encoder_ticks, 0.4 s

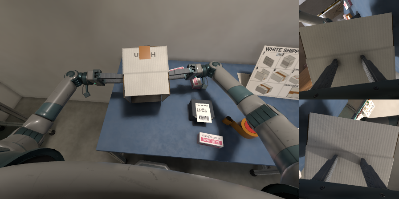R joints 46 24 -53 62 138 -79 -31, 609 -12 984, -28 96 -3, -41 -9 91, 70. L joints 14 39 -15 89 128 -70 -21, 561 205 983, 16 -99 -3, 41 9 -91, 70. Torso joints 806. Base. Head 8 58. Camera 124 11 1516, 52 7 -85, 14 -99 0
2571,2324,1440,2757,3622,1152,1690,70,2203,2488,1880,3059,3501,1250,1809,70,806,0,0,2048,2138,2707

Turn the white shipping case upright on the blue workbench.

2560,2341,1413,2791,3665,1211,1905,70,2186,2509,1845,3081,3546,1323,2008,70,805,0,0,2048,2138,2707
